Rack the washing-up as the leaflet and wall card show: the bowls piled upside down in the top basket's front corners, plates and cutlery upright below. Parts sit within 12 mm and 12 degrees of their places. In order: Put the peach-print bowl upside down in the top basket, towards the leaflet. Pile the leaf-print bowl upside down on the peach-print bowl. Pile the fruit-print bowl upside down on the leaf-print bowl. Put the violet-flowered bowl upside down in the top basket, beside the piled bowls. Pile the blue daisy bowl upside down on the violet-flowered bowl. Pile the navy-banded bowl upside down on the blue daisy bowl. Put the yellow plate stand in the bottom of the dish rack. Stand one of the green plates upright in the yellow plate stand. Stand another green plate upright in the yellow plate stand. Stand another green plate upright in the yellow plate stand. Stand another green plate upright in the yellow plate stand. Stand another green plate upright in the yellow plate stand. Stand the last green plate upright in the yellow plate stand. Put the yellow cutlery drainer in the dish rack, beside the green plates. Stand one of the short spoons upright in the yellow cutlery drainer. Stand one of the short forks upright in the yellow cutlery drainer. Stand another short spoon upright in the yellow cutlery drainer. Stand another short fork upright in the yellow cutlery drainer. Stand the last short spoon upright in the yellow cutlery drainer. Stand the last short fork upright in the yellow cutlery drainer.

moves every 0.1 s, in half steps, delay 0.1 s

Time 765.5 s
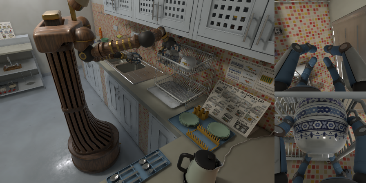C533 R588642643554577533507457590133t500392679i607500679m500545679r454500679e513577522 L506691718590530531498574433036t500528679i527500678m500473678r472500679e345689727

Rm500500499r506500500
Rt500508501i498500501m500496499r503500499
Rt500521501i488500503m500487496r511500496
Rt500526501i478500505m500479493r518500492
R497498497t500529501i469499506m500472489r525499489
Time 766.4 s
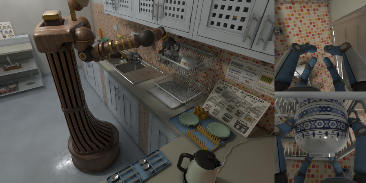C533 R588642643555576533506456590122t500401678i605502680m499542678r461502678e512576521 L506691718590530531498574433036t500528679i527500678m500473678r472500679e345689727

R491492486511500490500
R491492486509500490500t500527502i468497505m502473488r522498490
R491494488509500488500
R492496490509500488500
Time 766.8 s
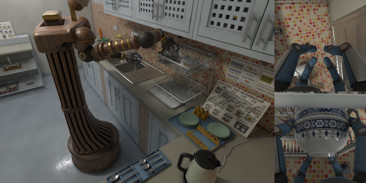C533 R586641641561569538503450586121t500401677i605502679m499542678r461502678e512578515 L506691718590530531498574433036t500528679i527500678m500473678r472500679e345689727

R490496491507500491500e499514481
R490496491506500494500t500526503i469497505m502472488r521497491e500508487
R493498492505500496500e500506494
R494500494
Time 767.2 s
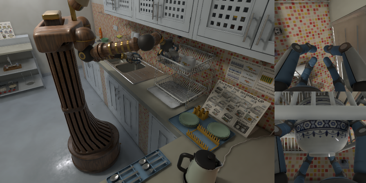C533 R585641640565563542500445583121t500401677i605502679m500542678r461502677e511580511 L506691718590530531498574433036t500528679i527500678m500473678r472500679e345689727

hold
R497498497500500500500
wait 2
R497500497
R496502495
R498504494i470497505m503472488
R498506494
